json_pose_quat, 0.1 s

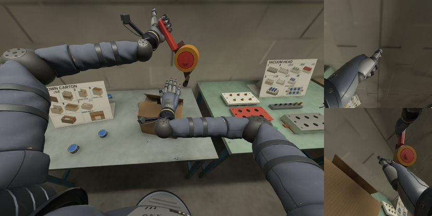R 561 41 1091, 72 -13 -68, 69 9 72, 28, tips 56 104 75, 26 141 100, 5 153 102, -17 144 98, -40 120 88. L 719 68 1432, 49 -66 56, -87 -37 32, 0, tips 67 -95 79, 22 -50 78, 5 -44 72, -12 -42 70, -29 -48 74. Base. Head 9 47. Camera 130 14 1494, 67 11 -73, 16 -99 0
{"right": {"position": [0.561, 0.041, 1.091], "rotation": [0.333, 0.635, 0.661, 0.224], "gripper": 0.028, "thumb": [0.056, 0.104, 0.075], "index": [0.026, 0.141, 0.100], "middle": [0.005, 0.153, 0.102], "ring": [-0.017, 0.144, 0.098], "little": [-0.040, 0.120, 0.088]}, "left": {"position": [0.719, 0.068, 1.432], "rotation": [0.548, 0.451, -0.123, 0.694], "gripper": 0.000, "thumb": [0.067, -0.095, 0.079], "index": [0.022, -0.050, 0.078], "middle": [0.005, -0.044, 0.072], "ring": [-0.012, -0.042, 0.070], "little": [-0.029, -0.048, 0.074]}, "base": [0.000, 0.000, 0.000], "head": [0.158, 0.820]}

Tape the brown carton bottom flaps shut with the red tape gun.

{"right": {"position": [0.562, 0.069, 1.078], "rotation": [0.264, 0.660, 0.678, 0.188], "gripper": 0.029, "index": [0.026, 0.143, 0.097], "ring": [-0.017, 0.145, 0.097], "little": [-0.040, 0.122, 0.085]}, "left": {"position": [0.704, 0.036, 1.430], "rotation": [0.526, 0.465, -0.145, 0.697], "thumb": [0.066, -0.096, 0.080], "index": [0.022, -0.051, 0.075], "middle": [0.005, -0.045, 0.068], "ring": [-0.012, -0.042, 0.067], "little": [-0.029, -0.047, 0.074]}}
